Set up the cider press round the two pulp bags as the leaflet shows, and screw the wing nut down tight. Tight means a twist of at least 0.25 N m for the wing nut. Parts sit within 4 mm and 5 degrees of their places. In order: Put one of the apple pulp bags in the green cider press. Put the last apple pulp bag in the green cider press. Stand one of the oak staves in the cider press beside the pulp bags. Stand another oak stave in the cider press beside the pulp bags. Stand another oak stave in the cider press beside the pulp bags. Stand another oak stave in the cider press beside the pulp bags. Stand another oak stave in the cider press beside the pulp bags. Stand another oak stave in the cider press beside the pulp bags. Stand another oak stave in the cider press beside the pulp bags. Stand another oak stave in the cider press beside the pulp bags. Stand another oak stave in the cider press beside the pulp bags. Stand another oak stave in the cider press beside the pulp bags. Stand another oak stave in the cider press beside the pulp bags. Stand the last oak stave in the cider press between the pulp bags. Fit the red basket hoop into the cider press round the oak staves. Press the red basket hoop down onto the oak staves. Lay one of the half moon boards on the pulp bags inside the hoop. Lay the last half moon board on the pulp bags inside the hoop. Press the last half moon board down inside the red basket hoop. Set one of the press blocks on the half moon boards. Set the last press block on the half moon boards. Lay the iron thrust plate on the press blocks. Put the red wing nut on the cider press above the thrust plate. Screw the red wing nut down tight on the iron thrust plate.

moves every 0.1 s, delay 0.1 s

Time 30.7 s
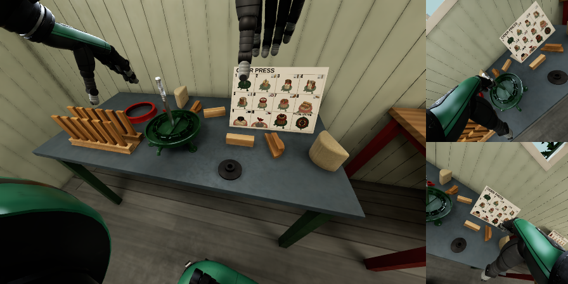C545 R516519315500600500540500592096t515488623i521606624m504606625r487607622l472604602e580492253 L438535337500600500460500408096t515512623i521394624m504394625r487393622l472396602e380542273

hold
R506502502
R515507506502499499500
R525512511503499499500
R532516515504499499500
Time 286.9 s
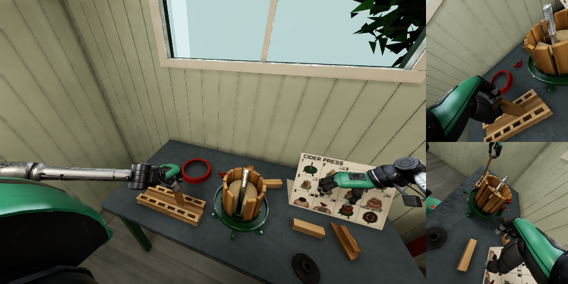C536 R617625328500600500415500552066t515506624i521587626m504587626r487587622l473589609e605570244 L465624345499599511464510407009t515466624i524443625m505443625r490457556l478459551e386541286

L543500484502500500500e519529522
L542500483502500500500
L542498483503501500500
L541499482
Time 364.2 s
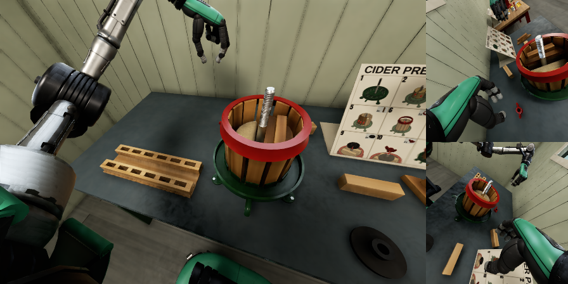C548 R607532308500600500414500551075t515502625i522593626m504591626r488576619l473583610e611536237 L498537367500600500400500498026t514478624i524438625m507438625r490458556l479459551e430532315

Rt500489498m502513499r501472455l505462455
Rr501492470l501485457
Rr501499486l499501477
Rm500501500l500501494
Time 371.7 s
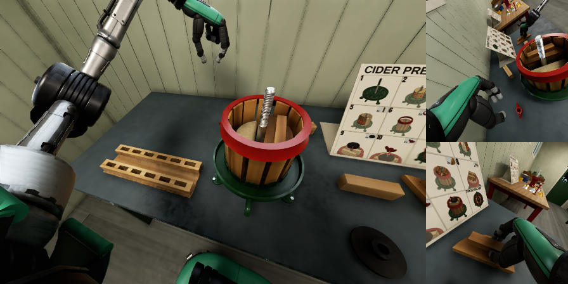C548 R646608281516594531599487489022t515527625i524564626m506564626r490540566l478539560e617551184 L498536367500600500400500498026t514478624i524438625m507438625r490458556l479459551e430532315

Rt501509498i500495498m500497498r500500499
Rt502519495i499493497m500496497r500500497l501501498
Rt502525492i498490496m500493496
Rm500491496r500500497l501501497
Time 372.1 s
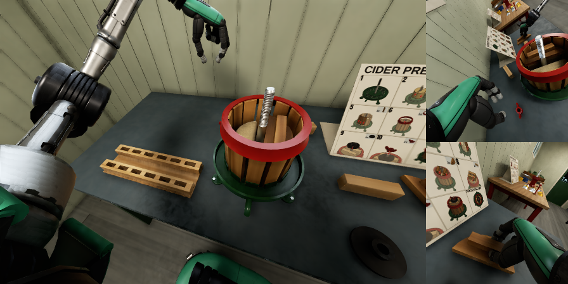C548 R646608281516594531599487489020t515528624i524562626m506563625r490540564l479539558e617551184 L498537367500600500400500498026t514478624i524438625m507438625r490458556l479459551e430532315

Rt502522493i498488496m499490496r500500497
R500497500l501500498
R500494500r500500497l500500498
R500490500
R500486499r500501497l500500498
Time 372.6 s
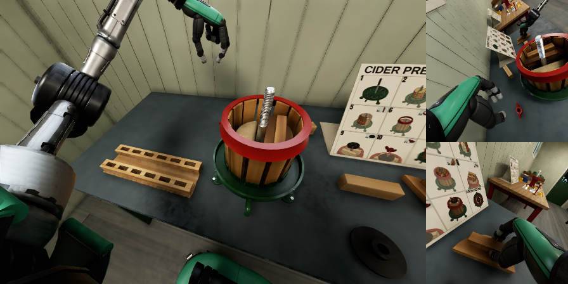C548 R646607281516594531599487489019t515528624i523562626m506562625r490540561l479540555e617551184 L498536367500600500400500498026t514478624i524438625m507438625r490458556l479459551e430532315

R499481499
R498477499r500501498l500501498
R497479500
R499488500
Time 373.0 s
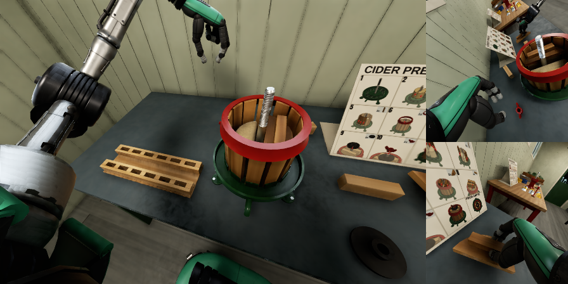C548 R646599281516594531599487489019t515528624i523562626m506562625r490541558l479540553e618548183 L498536367500600500400500498026t514478624i524438625m507438625r490458556l479459551e430532315

Rr500501499l500501499
hold
hold
R499489501t503522493r499501499
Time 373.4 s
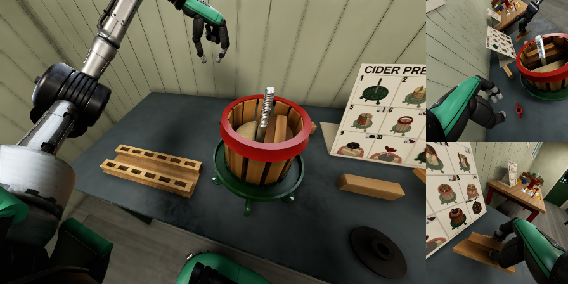C548 R646596281516594531599487489019t515528624i523562626m506562625r490542557l478542552e618547183 L498537367500600500400500498026t514478624i524438625m507438625r490458556l479459551e430532315

R497478502
R495470502500499500500
R492468503500497500500
R488471505500492500500
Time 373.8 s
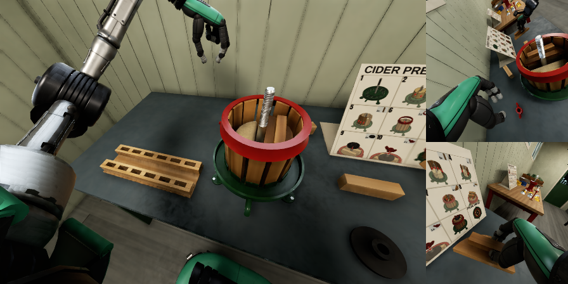C548 R644587282515594531599487490019t515528624i523562626m506562625r490542556l478542551e619546183 L498536367500600500400500498026t514478624i524438625m507438625r490458556l479459551e430532315

R485475506500488500500
R483478507500485500500
R482480508500484500500
R481480509500483500500
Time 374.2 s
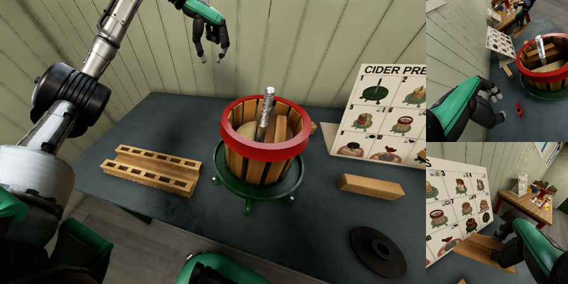C548 R637576285509594533599487509019t515528624i523562626m506562625r490542556l478542551e619540181 L498536367500600500400500498026t514478624i524438625m507438625r490458556l479459551e430532315

R481481509501483500500
R481481509501483500500
R481481509500483501500
R482481509500483501500
